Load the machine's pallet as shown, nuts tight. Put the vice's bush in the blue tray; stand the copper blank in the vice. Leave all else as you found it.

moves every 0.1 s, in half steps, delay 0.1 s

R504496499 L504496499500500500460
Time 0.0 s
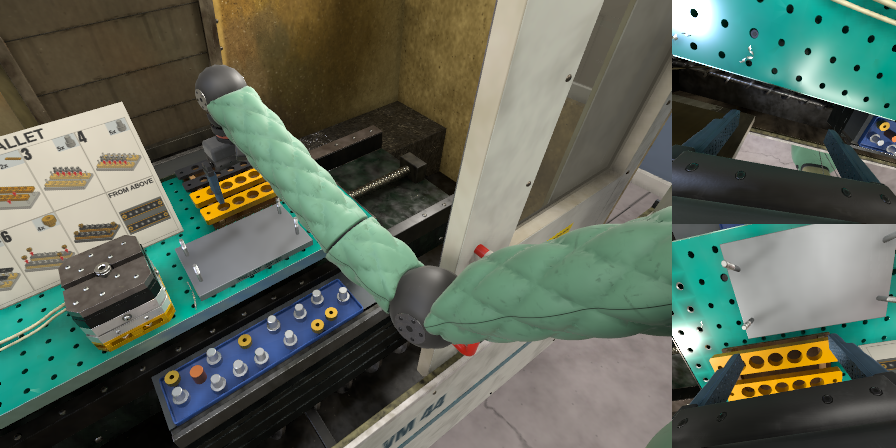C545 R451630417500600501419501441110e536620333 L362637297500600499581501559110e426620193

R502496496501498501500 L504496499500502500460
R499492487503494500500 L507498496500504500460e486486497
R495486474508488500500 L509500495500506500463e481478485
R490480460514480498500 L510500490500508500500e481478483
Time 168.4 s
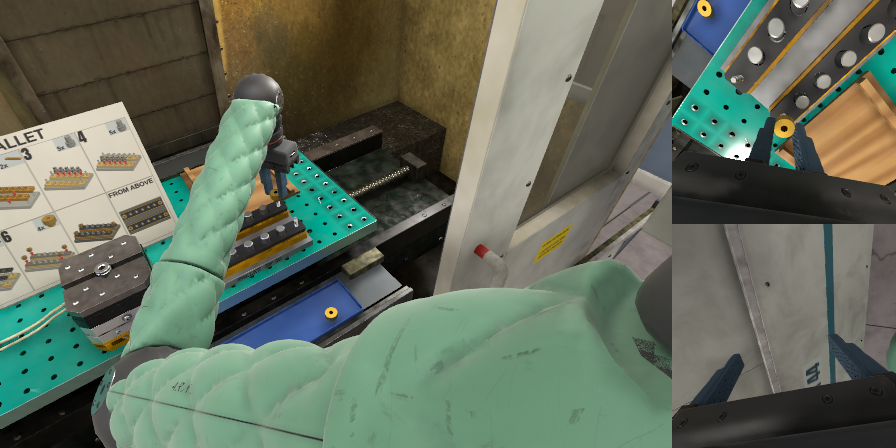C545 R631712354452557567534582454110e754601329 L467636417501600500410501544024e448611296

L500514497500506500500
L500506497500546500500
L499502496500588500500e465460503
L499502496500612500500
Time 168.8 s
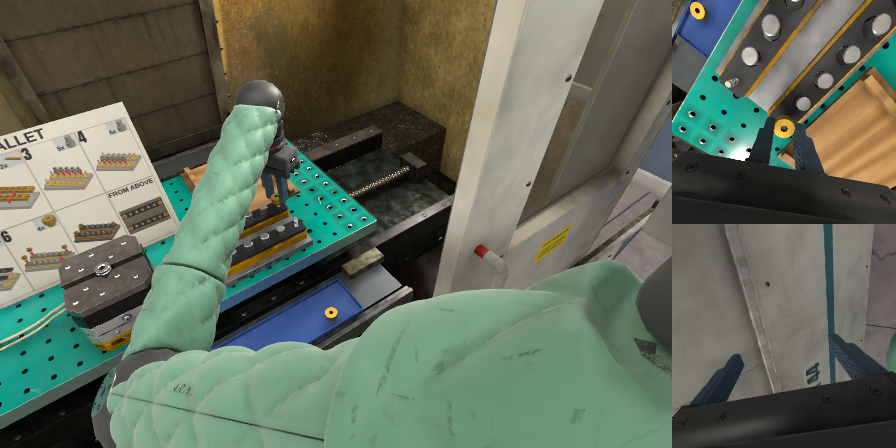C545 R631712354452557567534582454110e754601329 L466638417501600500421501562024e445607296

L497502497500618500500
L497502497500616500500e464452506
L499502496500616500500
L499502496500618500500
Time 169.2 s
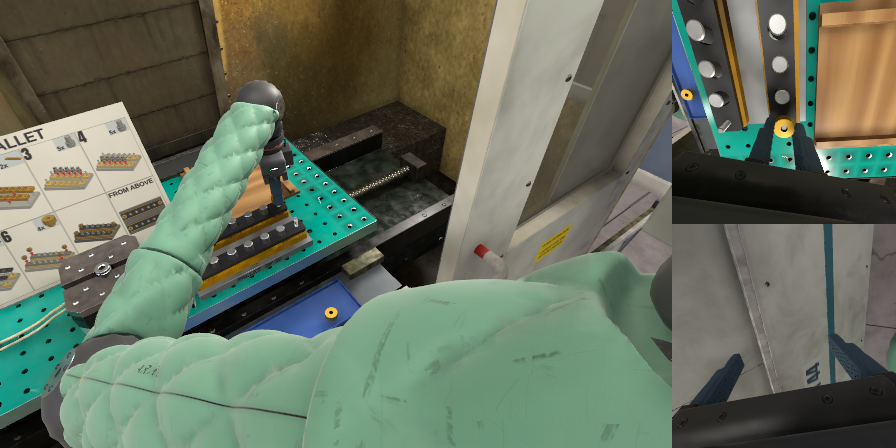C545 R631712354452557567534582454110e754601329 L466638417501600499492501600024e437597296

L497502497501618501500e472456508
L497502497501618501500
L497502497500618500500
L497502497501616501500
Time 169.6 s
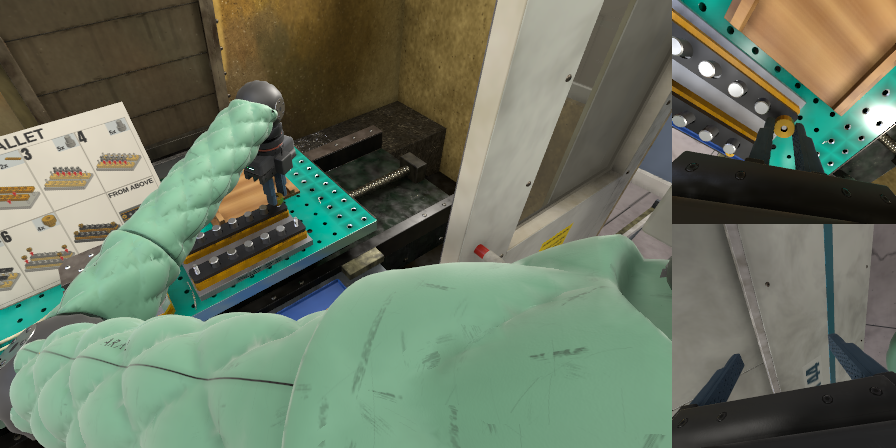C545 R631712354452557567534582454110e754601329 L466638418501600499561501579024e433591296

L497500497501618501500
L497500497500618500500e480460511
L500500497500618500500
L500500497501616501500
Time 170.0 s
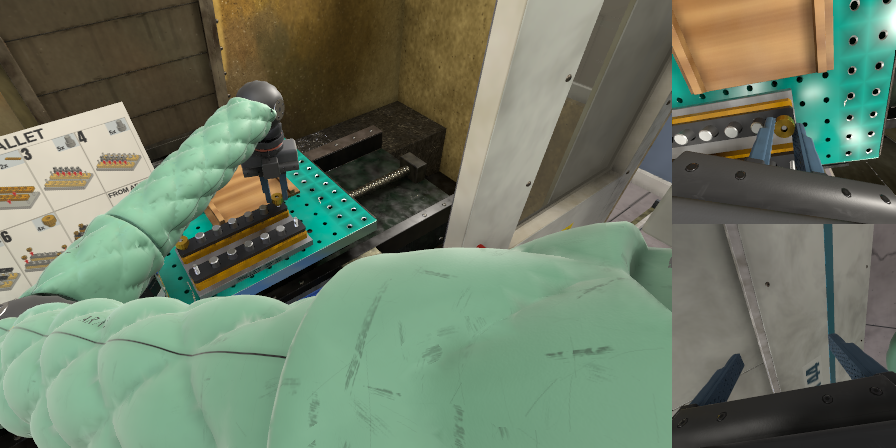C545 R631712354452557567534582454110e754601330 L466638419500600499600500497024e427581298

L500500497501616501500
L499500496500618500500
L499500496500616500500e488466511
L499500496501616501500
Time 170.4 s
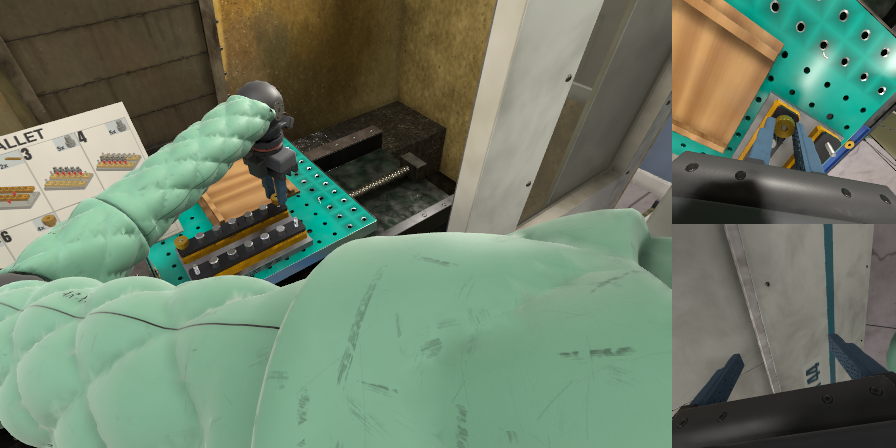C545 R631712354452557567534582454110e754601329 L467638419499600500564501423024e424575299

L499500496500614500500
L499500496500618500500
L499500496500616500500
L497500497500616500500e494472514
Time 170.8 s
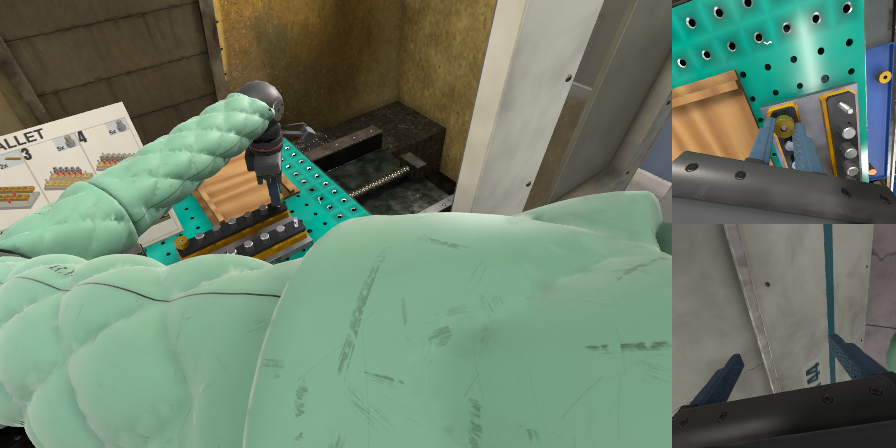C545 R631712354452557567534582454110e754601329 L468639418499600501487501401024e423569300

L499500499500616500500
L497500497500616500500
L497500497500614500500
L499500496500616500500
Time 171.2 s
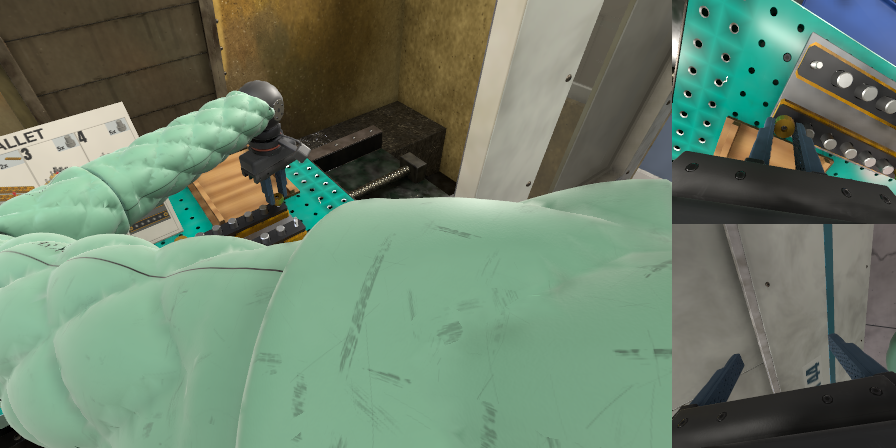C545 R631712354452557567534582454110e754601329 L468639417500600501418501443024e421564302

L499500496500610500515e497476511
L499500496500568500507
L497500497500528500500
hold
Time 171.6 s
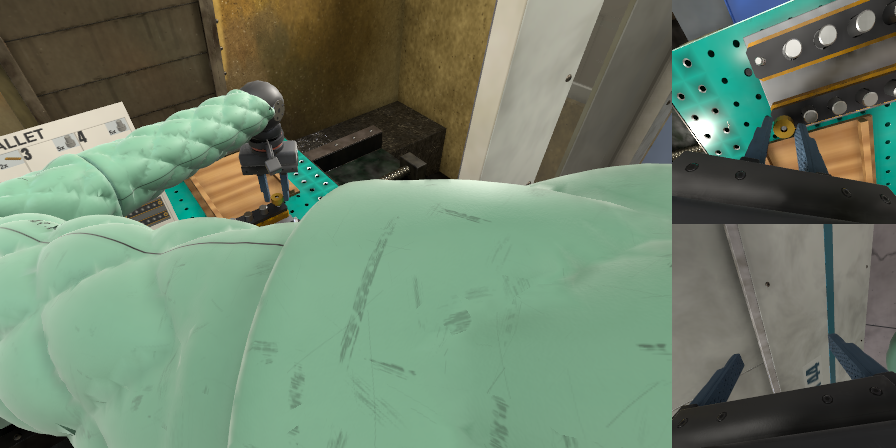C545 R631712354452557567534582454110e754601329 L467639417501600500400501502039e420561303

hold
hold
L500496497500492500500
L500498497500452500500
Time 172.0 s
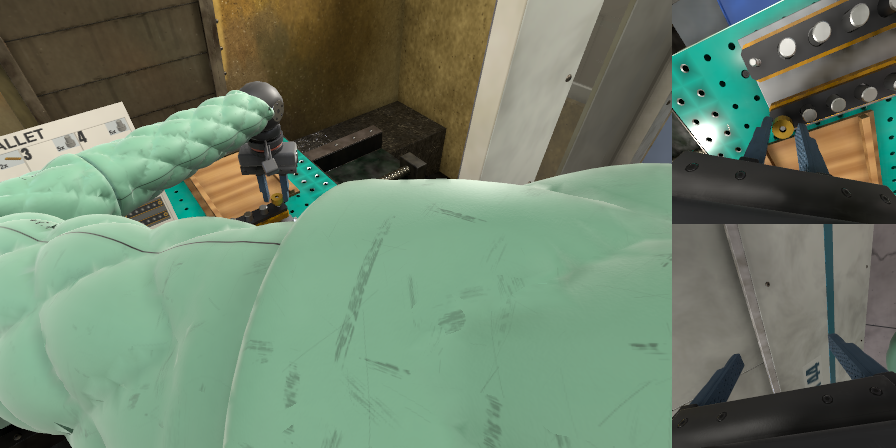C545 R631712354452557567534582454110e754601329 L467639417501600501400501503031e420560303

L500498497500410500500
L500498497500388500500
L500498497500384500500e508524500
L500498497501384501500
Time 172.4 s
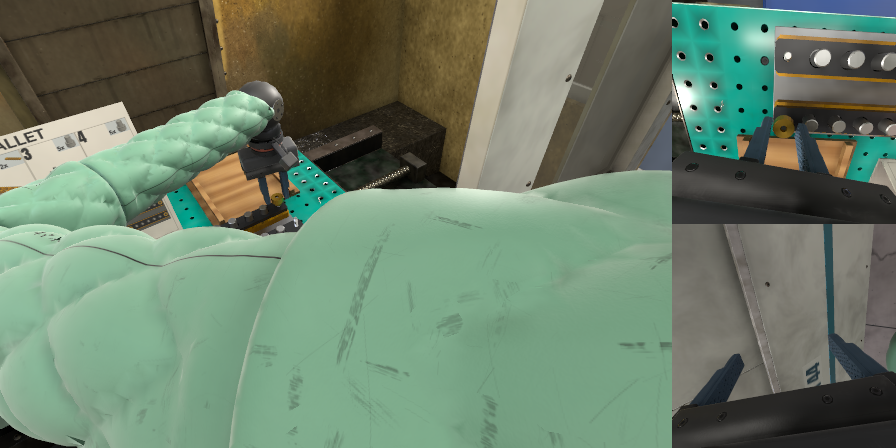C545 R631712354452557567534582454110e754601329 L468639417501600501418501443031e421565301

L500498497501386501500
L500498497500386500500
L500498497500384500500e511526500
L500500497500384500500
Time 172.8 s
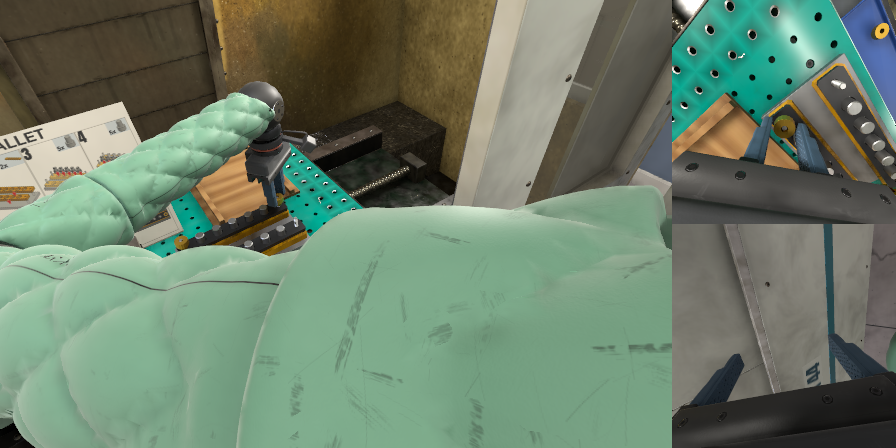C545 R631712354452557567534582454110e754601329 L468639418499600501487501401031e423570300

L500498497500384500500
L500500497500384500500
L500498497500384500500e514528500
L500498497500386500500
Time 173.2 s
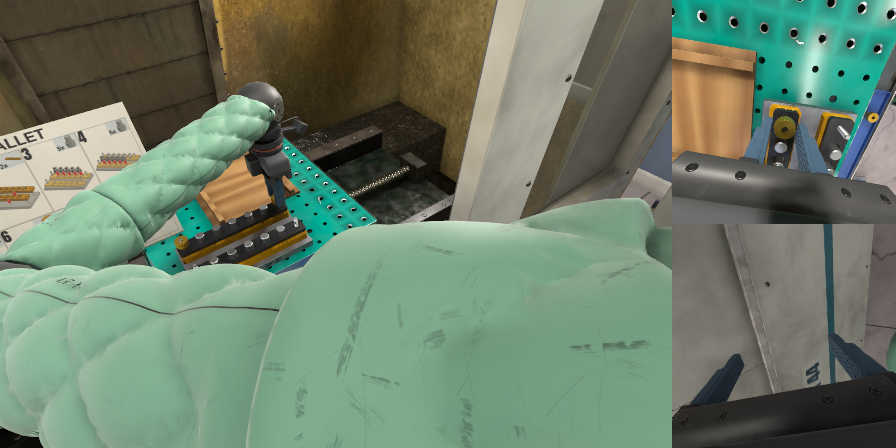C545 R631712354452557567534582454110e754601329 L467639419499600500565501424031e425576299

L499496499500384500500
L500498497500382500500
L499498496500384500500
L500498494500386500500e518532502
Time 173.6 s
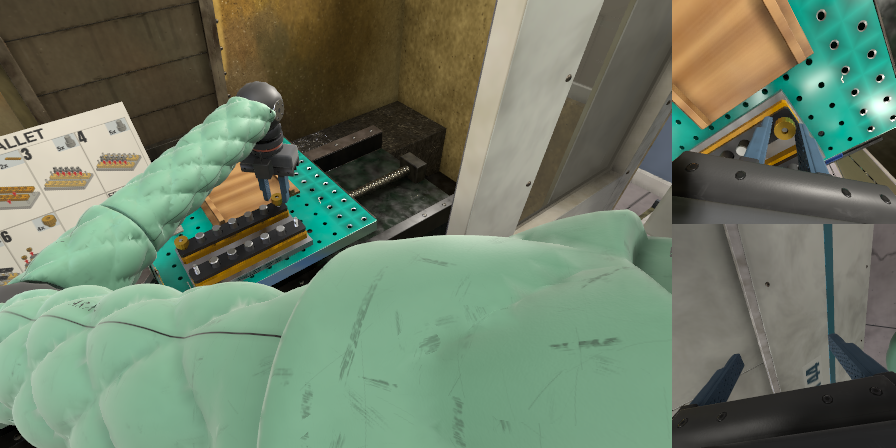C545 R631712354452557567534582454110e754601329 L466639419499600499600501498031e429584297

L500498497500384500500
L500498497500384500500
L500500497500384500500
L500498497500382500500e525536503
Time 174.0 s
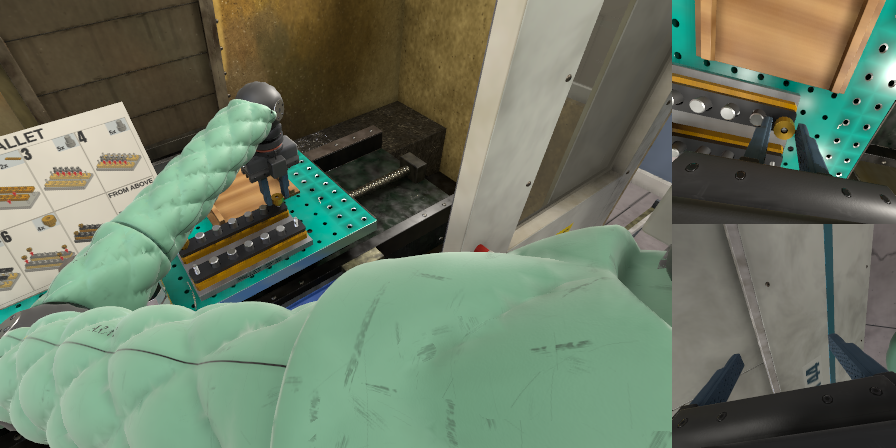C545 R631712354452557567534582454110e754601329 L465639418500600499569501572031e433591296

L500496497501382501500
L499498496499384501500
L499500496500384500500
L500498497500384500500e535544505
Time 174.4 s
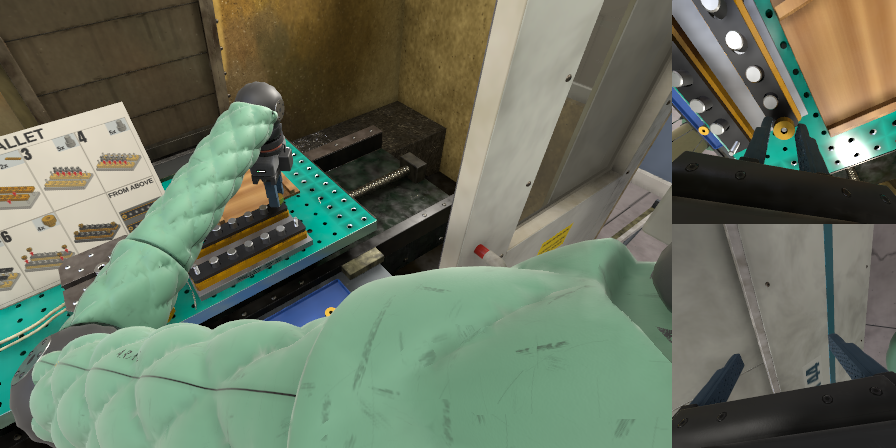C545 R631712354452557567534582454110e754601329 L465639417501600499492501600031e439600296

L500498497500384500500
L501498499501384501500
L500498497500394503500e541542508
L500498497499432501500
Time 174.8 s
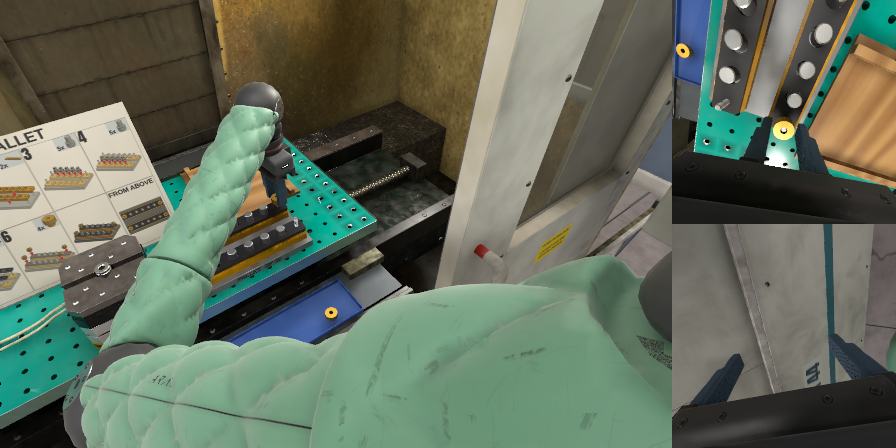C545 R631712354452557567534582454110e754601329 L466639417502600500427501569031e445607295

L497498497500472500500
hold
L497496497500500500469
hold
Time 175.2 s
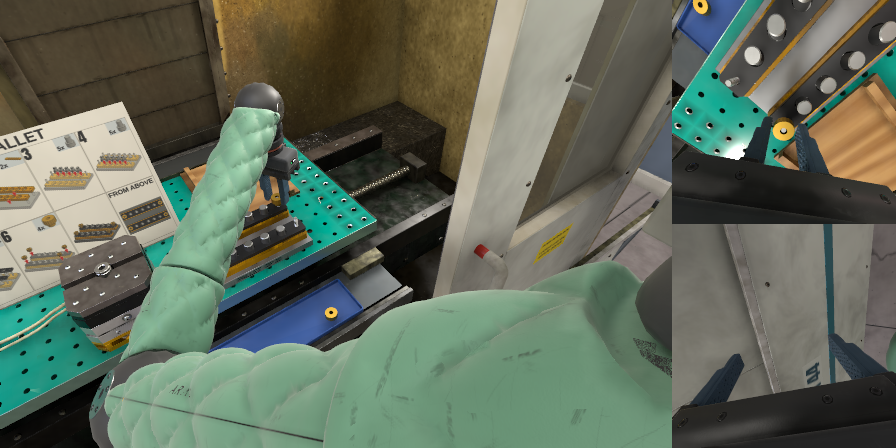C545 R631712354452557567534582454110e754601329 L466639416501600500410501543031e448611296

hold
hold
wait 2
L499498499501548501500
L499498499501594501500e463458505
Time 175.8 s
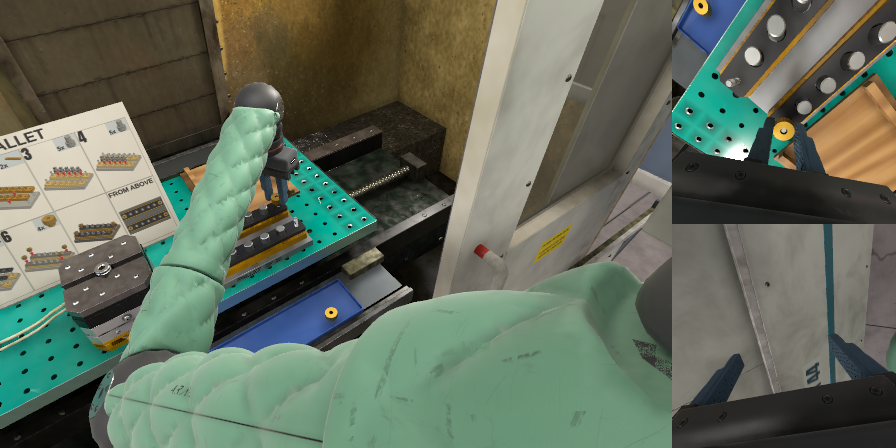C545 R631712354452557567534582454110e754601329 L466639416501600500410501544026e448610296

L499498499500616500500
L500498497500616500500
L500498497500618500500e464452506
L500498497500616500500
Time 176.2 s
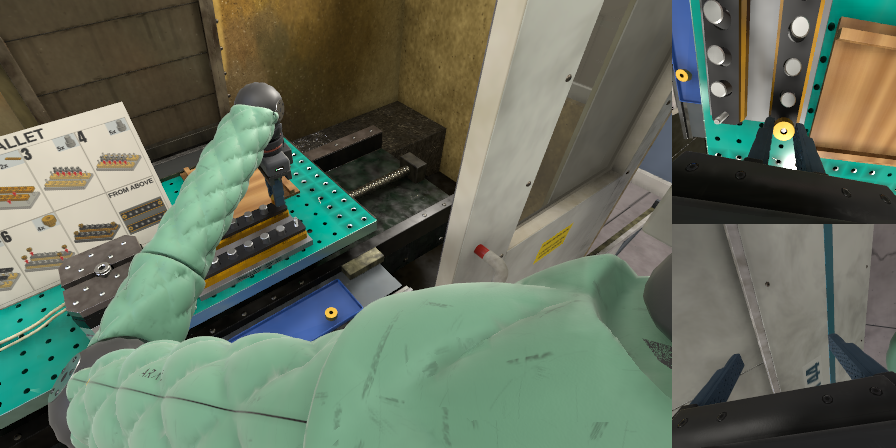C545 R631712354452557567534582454110e754601330 L465639417501600499472501596026e438599296

L500498497500618500500
L501498499500616500500
L500498497500614500500e476456509
L502496496500616500500
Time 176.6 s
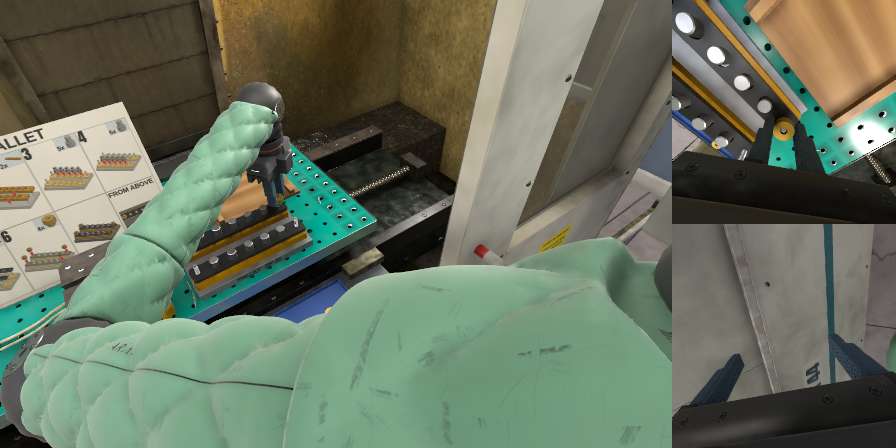C545 R631712354452557567534582454110e754601329 L465639418500600499553501585026e432590297

L502496496500616500500
L500496494500616500500
L500496494500614500500
L500496494500616500500e483464511
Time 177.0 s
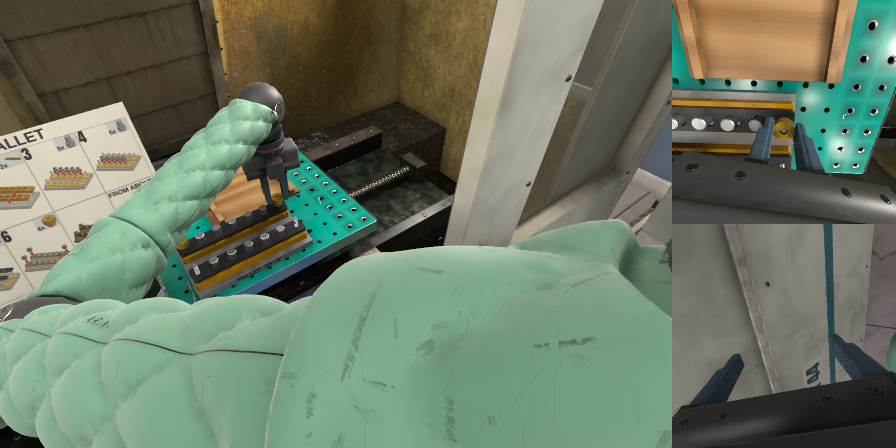C545 R631712354452557567534582454110e754601329 L466639419499600499598501518026e428583298

L500496494500616500500
L500496494500614500500
L500496494500618500500
L500496494500616500500e491468514
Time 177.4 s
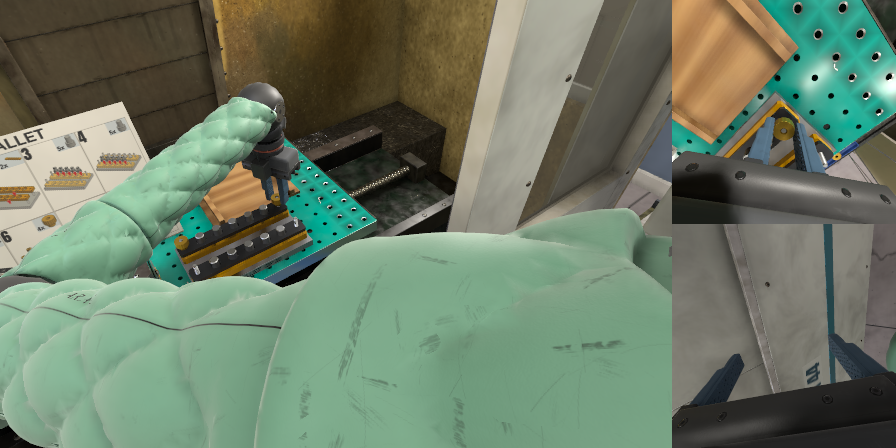C545 R631712354452557567534582454110e754601329 L467639419499600500579501439026e425576299

L499496496500616500500
L499496496499616501500
L499496496499616501500
L499496496500616500500
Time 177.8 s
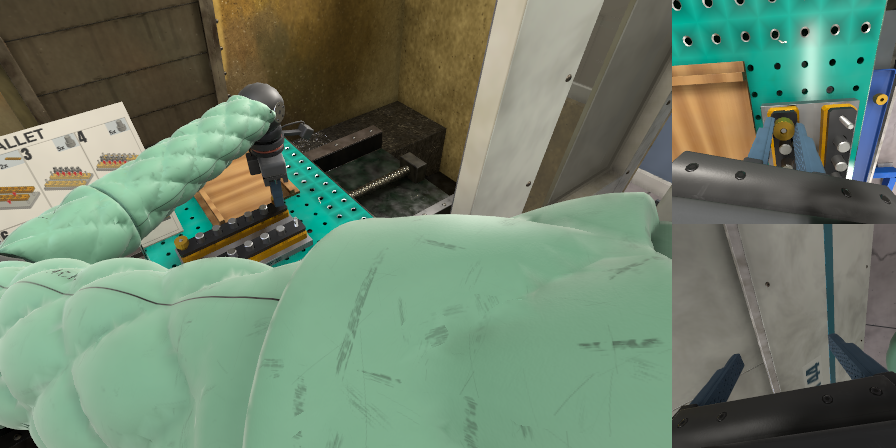C545 R631712354452557567534582454110e754601329 L468639419499600501518501402026e423572300

L497496497500618500500e494470514
L497496497500616500500
L497494497500616500500
L499494499500618500500
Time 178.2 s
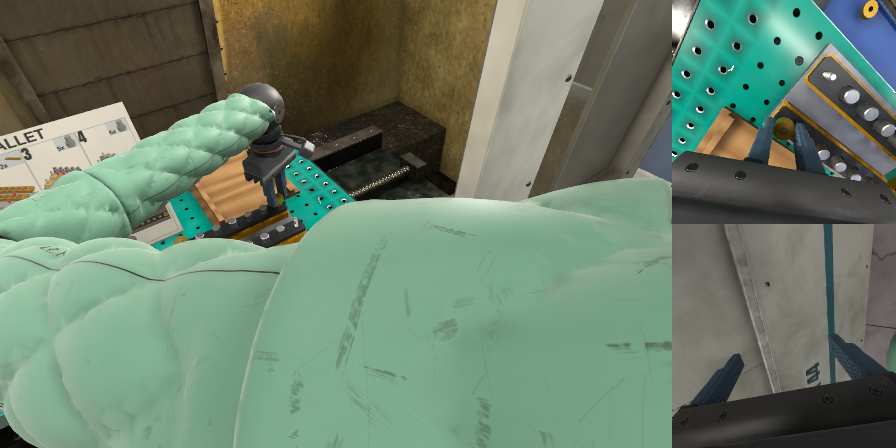C545 R631712354452557567534582454110e754601329 L468639417500600501431501428026e421565301

L499494499500614500500
L499494499501608501514e497476514
L500494497501572501505
hold
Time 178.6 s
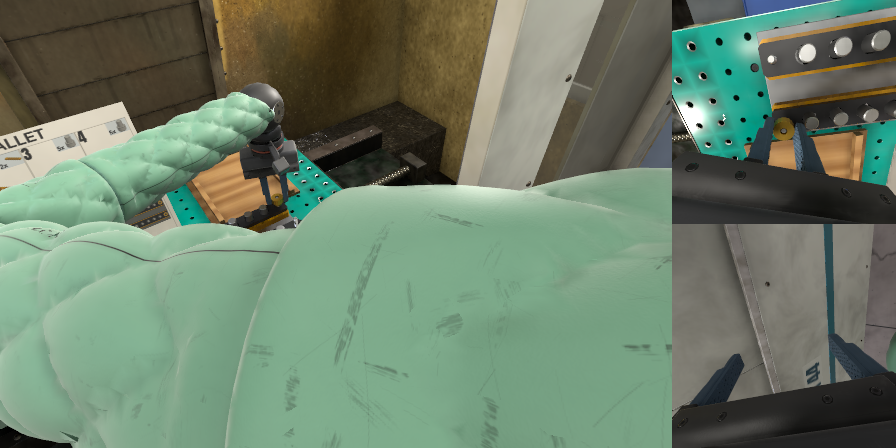C545 R631712354452557567534582454110e754601329 L467640416501600501400501497028e420560303

L500496497500504500500
hold
hold
L499496496500492500500
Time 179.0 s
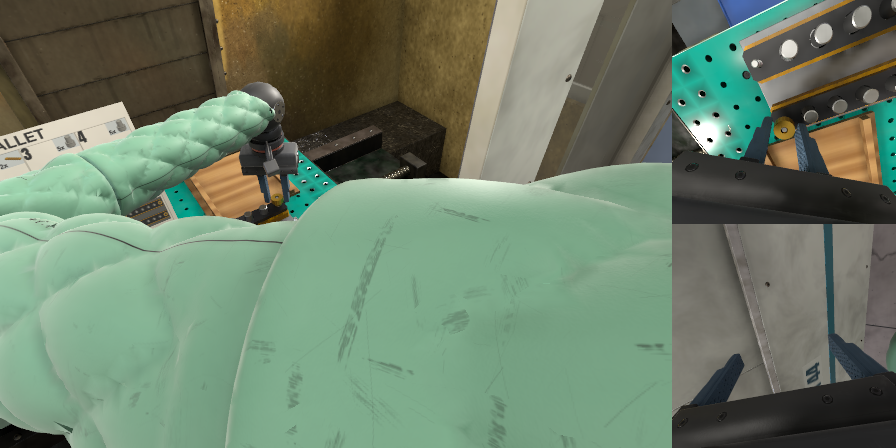C545 R631712354452557567534582454110e754601329 L467639416501600501400501502031e420560303

L500496497500454500500
L500498497500412500500
L500498497500390500500
L499498499500386500500e508522500
